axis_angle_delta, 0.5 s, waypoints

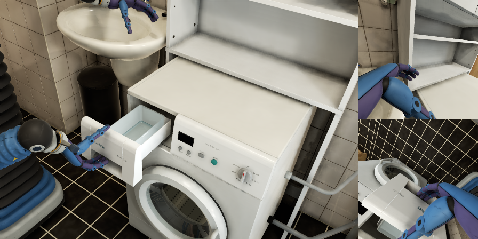R 749 87 115, 19 96 -20, -3 -20 -98, 116, tips 15 -24 140, 23 108 142, 6 109 142, -11 109 137. L 563 511 328, 78 -1 -63, -11 -99 -13, 116, tips 15 27 139, 23 -111 142, 6 -111 142, -11 -111 137. Camera 1349 -429 844, -42 66 -63, 82 56 5

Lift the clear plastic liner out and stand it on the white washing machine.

right position: -0.1 -2.2 4.5; rotation: -0.53 -0.56 0.64 17.2; gripper: 11.6; thumb: 0.0 0.1 0.1; index: 0.0 0.0 0.0; middle: 0.0 0.0 0.0; ring: 0.0 0.0 0.0
left position: 0.0 0.0 0.0; rotation: 0.76 -0.66 0.03 0.1
